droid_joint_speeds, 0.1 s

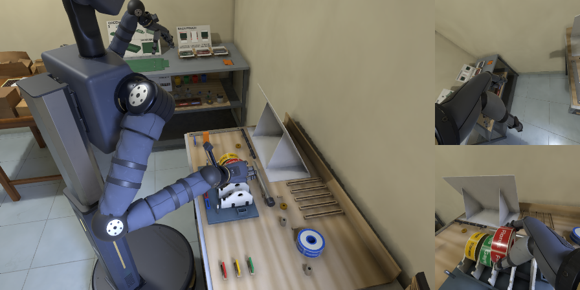R joints -49 12 28 134 47 -33 28, 323 -331 150, 48 47 -74, 79 -60 13, 84, tips 14 -2 126, 29 97 127, 1 96 129, -14 120 117, -31 110 99. L joints 52 39 -13 115 46 -115 27, 528 295 421, 0 0 -100, -100 0 0, 96, tips 15 12 123, 21 -106 124, 4 -106 125, -13 -107 122, -28 -104 102. Torso joints 788. Base. Camera -305 -808 891, 58 53 -62, 67 -75 -1

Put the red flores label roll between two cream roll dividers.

[0.01, 0.01, -0.04, -0.08, 0.02, 0.07, -0.04, 0.28, 0.000, 0.000, 0.000, 0.000, 0.000, 0.000, 0.000, 0.000, 0.000, 0.000, 0.000, 0.000, 0.000, 0.000, 0.000, 0.00, 0.00, 0.00, 0.00, 0.00, 0.00, 0.00, 0.00, 0.000, 0.000, 0.000, 0.000, 0.000, 0.000, 0.000, 0.000, 0.000, 0.000, 0.000, 0.000, 0.000, 0.000, 0.000, 0.000, 0.000, 0.000, 0.00]
